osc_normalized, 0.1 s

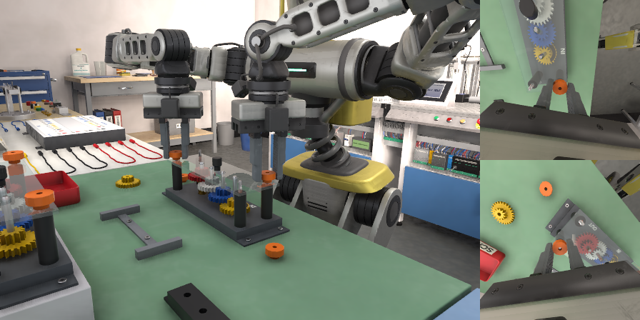R 355 -109 97, 0 0 -100, -67 74 0, 26. L 340 122 98, 0 0 -100, -88 47 0, 26. Base. Camera 817 516 285, -70 -67 -26, -69 72 0

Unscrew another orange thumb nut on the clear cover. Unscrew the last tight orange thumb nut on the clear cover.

[0.000, 0.000, 0.000, 0.000, 0.000, 0.168, 0.27, 0.000, 0.000, 0.000, 0.003, 0.002, 0.168, 0.25, 0.000, 0.000, 0.000]
